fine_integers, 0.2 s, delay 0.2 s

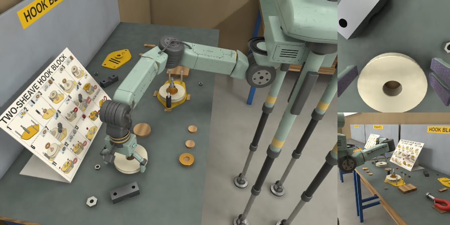R 666 412 862, 0 0 -100, 98 -19 0, 120. Base. Camera 421 901 1603, 13 -72 -68, -98 -18 0
66595,41220,86194,24183,20043,2,11973,0,0,0

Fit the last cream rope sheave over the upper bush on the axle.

65985,39120,85711,24191,20032,8,11973,-9,-3,0
